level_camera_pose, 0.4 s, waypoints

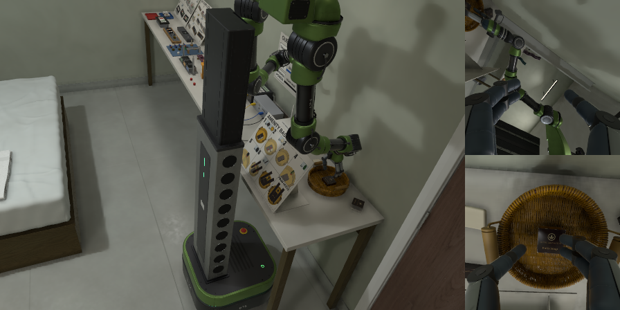R 586 1145 1368, 2 100 1, 52 -1 -86, 52, tips 0 -35 145, 12 34 146, -12 35 146. L 440 728 1681, 42 1 -91, 45 -87 20, 69, tips 0 43 145, 12 -43 147, -12 -43 147. Base. Camera 1208, 5 62 78, 100 -8 0
R646786592502600501552499414052t500500500i500500500m500500500 L610682670542501409545413520069t500500500i500500500m500500500 B500500500

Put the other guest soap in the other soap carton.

R645782598509599506592494461057t500497500i500502500m500502500 L610682670542501409545413520070i500499500m500499500
